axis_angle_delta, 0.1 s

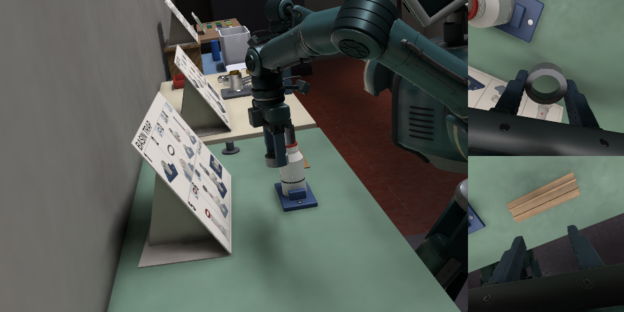R 288 -417 206, 0 0 -100, -25 -97 0, 56. L 405 -42 154, 0 0 -100, -14 99 0, 48. Base. Camera 580 1056 569, -7 -94 -34, -98 13 -15

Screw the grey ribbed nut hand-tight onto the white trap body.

right position: 0.0 0.0 0.0
left position: -1.7 -3.7 3.9; rotation: 0.00 0.00 1.00 29.5; gripper: 4.0
